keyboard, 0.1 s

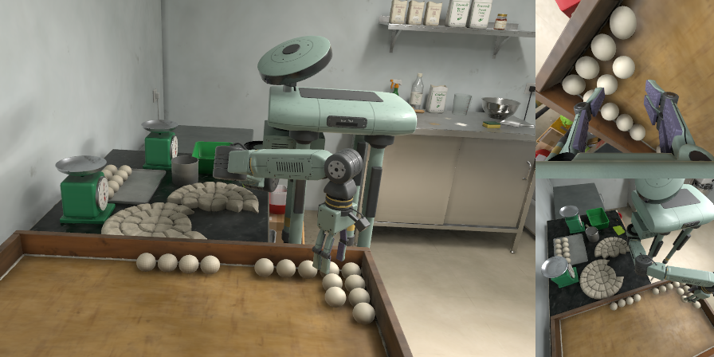R 189 586 981, 0 100 1, -72 0 -70, 64. Base. Camera 717, 2 36 93, 100 -6 0

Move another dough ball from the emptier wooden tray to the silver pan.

> d3 f5 s3
